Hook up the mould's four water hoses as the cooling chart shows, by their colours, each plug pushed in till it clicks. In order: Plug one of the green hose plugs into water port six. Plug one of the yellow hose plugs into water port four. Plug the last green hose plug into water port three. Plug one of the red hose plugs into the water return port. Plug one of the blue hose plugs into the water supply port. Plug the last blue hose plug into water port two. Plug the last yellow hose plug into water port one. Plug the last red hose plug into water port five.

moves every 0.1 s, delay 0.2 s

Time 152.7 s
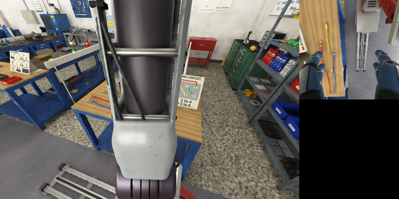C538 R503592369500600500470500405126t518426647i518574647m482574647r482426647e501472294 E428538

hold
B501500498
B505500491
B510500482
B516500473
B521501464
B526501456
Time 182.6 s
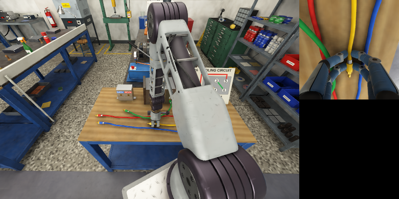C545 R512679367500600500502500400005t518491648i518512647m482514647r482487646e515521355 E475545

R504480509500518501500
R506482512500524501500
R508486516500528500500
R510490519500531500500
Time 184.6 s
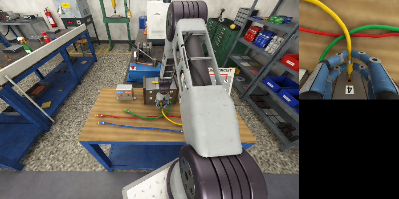C545 R525669400500600500400500491005t518491648i518512647m482514647r482487646e529522358 E475545

R499497508
R499498510
R499500510
R499500510
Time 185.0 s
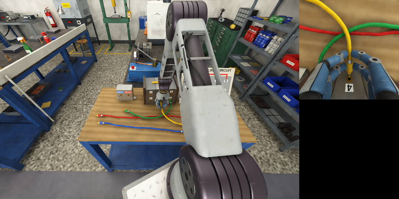C545 R525669402500600500400500490005t518491648i518512647m482514647r482487646e529522359 E475545

R499499510
R500499512500500500500
R499499515
R499499516
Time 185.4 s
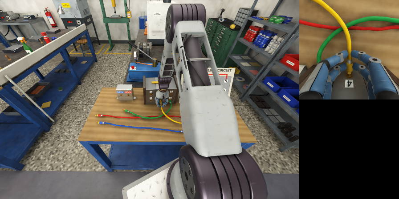C545 R525669406500600500400500491005t518491648i518512647m482514647r482487646e529524360 E475545

R499499518
R499499515
hold
hold
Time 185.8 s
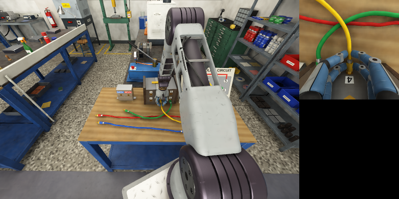C545 R525669409500600498400500490005t518491648i518512647m482514646r482487646e529526361 E475545

R499499508
R500499503
R500499500
R500500499
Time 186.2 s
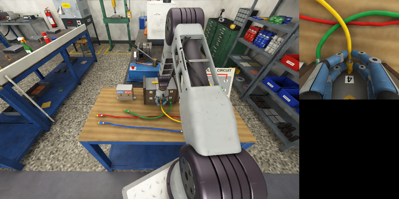C545 R525669409500600499400500490005t518491648i518512647m482514646r482487646e529525360 E475545

R500500499
hold
hold
R500500498
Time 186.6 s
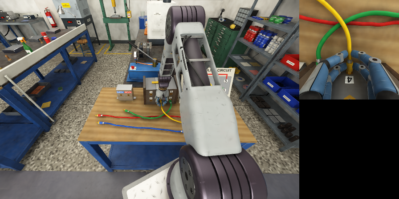C545 R525669408500600500400500490005t518491648i518512647m482514647r482487646e529525360 E475545

R500500497
hold
R500500497
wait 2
R500500498t500525485i500467480m500467481r500531482
R500500499t500510493i500484491m500483491r500515492
Rt500491498i500505498m500503498r500495499
Rt500485499i500514500m500511500r500488500
